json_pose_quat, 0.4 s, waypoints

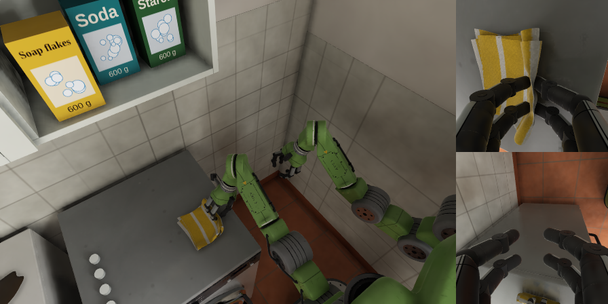R 581 -29 112, 28 17 -94, -96 2 -28, 28, tips 18 -22 147, 18 22 147, -18 22 147, -18 -22 147. L 595 276 38, 1 41 -91, -1 -91 -41, 0, tips 19 6 147, 18 -9 147, -18 -8 147, -18 7 146. Camera 158 479 1000, 53 -33 -78, -55 -83 -3
{"right": {"position": [0.581, -0.029, 0.112], "rotation": [0.163, -0.697, 0.697, -0.039], "gripper": 0.028, "thumb": [0.018, -0.022, 0.147], "index": [0.018, 0.022, 0.147], "middle": [-0.018, 0.022, 0.147], "ring": [-0.018, -0.022, 0.147]}, "left": {"position": [0.595, 0.276, 0.038], "rotation": [0.208, -0.978, 0.006, -0.002], "gripper": 0.000, "thumb": [0.019, 0.006, 0.147], "index": [0.018, -0.009, 0.147], "middle": [-0.018, -0.008, 0.147], "ring": [-0.018, 0.007, 0.146]}}

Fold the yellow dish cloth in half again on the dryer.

{"right": {"position": [0.580, -0.029, 0.111], "gripper": 0.029, "thumb": [0.018, -0.023, 0.147], "middle": [-0.018, 0.023, 0.147], "ring": [-0.018, -0.023, 0.147]}, "left": {"position": [0.595, 0.265, 0.028], "rotation": [0.207, -0.978, 0.006, -0.002], "thumb": [0.019, -0.028, 0.122], "index": [0.018, 0.037, 0.110], "middle": [-0.018, 0.037, 0.110], "ring": [-0.018, -0.037, 0.110]}}
